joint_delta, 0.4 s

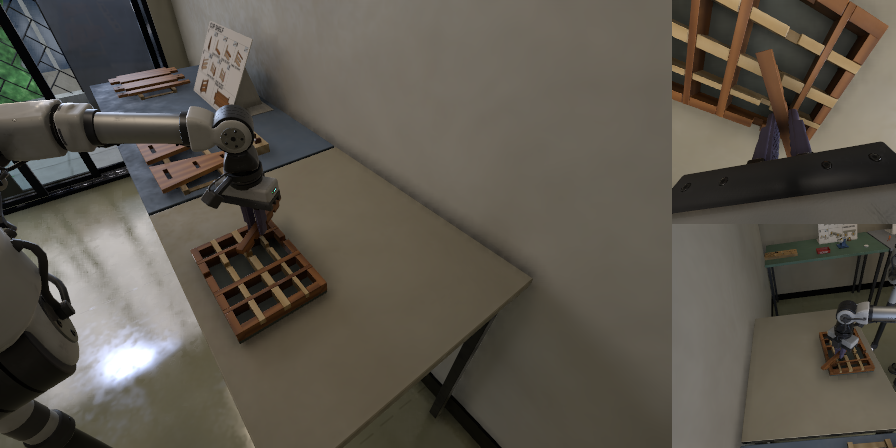R joints -96 98 93 123 85 83 118, 576 229 72, 0 0 -100, -57 82 0, 13. Torso joints 608. Base. Camera 391 -282 542, 46 59 -67, 78 -62 -1

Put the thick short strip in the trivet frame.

R469500493546501505634487
